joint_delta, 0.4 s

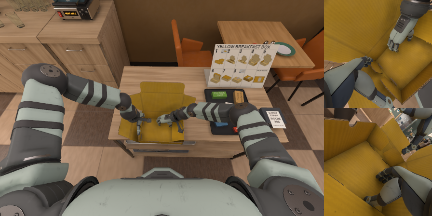R joints 66 19 62 70 16 -8 -118, 452 -18 755, 0 1 -100, 17 98 1, 57, tips 13 5 104, 18 73 105, 3 74 105, -10 77 102. L joints 98 21 42 108 39 17 -11, 404 117 856, -41 -5 -91, -91 4 40, 81, tips 12 31 89, 18 -110 90, 3 -110 91, -10 -111 88. Torso joints 836. Base. Head 0 60. Camera 118 0 1553, 50 0 -87, 0 -100 0

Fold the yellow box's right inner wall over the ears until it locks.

R487493495476496489494503t499500500i500502500m500502501r500501500 L460477492452483490488499t500500500i500500500m500500500r500500500 T499 B500500500
